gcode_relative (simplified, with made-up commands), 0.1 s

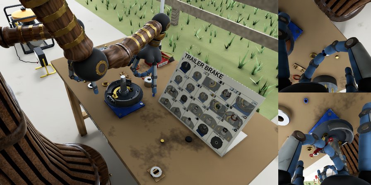R 533 -118 156, -32 8 -94, -94 6 32, 3, tips 0 -11 162, 123 0 175, 0 11 162, -120 0 176. L 313 64 124, 0 0 -100, -100 1 0, 8, tips 0 14 162, 116 0 177, 0 -14 162, -116 0 177. Base. Camera 22 -794 797, 45 60 -66, 81 -59 0

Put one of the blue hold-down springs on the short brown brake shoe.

T1 G91 G1 X-7.4 Y0.4 Z-11.8 A0.5 B0.2 C0.9 S0.0
T2 G91 G1 X0.0 Y0.0 Z0.0 A0.0 B0.0 C0.0 S0.0
